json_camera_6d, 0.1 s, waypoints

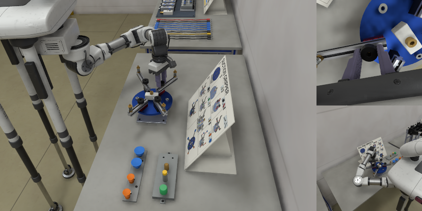R 15 -106 1206, 6 77 63, -61 53 -59, 29. Base. Camera 820, -5 -77 -63
{"arm": {"position": [0.015, -0.106, 1.206], "rotation": [0.788, 0.356, -0.503, -0.614, 0.527, -0.588], "gripper": 0.029}, "base": [0.000, 0.000, 0.000]}

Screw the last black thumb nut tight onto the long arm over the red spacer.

{"arm": {"position": [0.015, -0.104, 1.205], "rotation": [0.702, 0.420, -0.575, -0.710, 0.476, -0.519], "gripper": 0.023}, "base": [0.000, 0.000, 0.000]}
